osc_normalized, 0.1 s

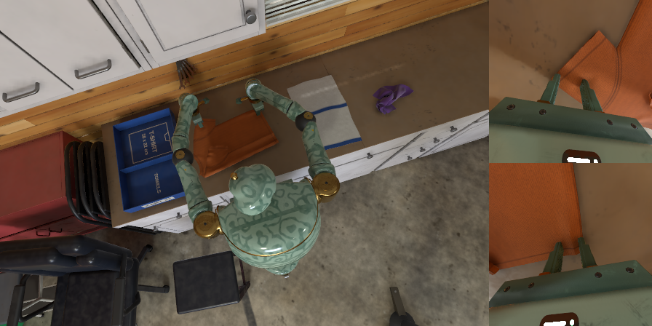R 636 -119 14, 0 0 -100, 99 13 0, 30. L 680 199 14, 0 2 -100, -99 -12 0, 39. Base. Camera -66 22 1246, 33 1 -94, -29 -95 -11

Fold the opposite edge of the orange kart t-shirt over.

[-0.006, 0.000, 0.000, 0.000, 0.000, 0.000, 0.50, -0.006, 0.000, 0.000, 0.000, 0.000, 0.000, 0.41, 0.000, 0.000, 0.000]
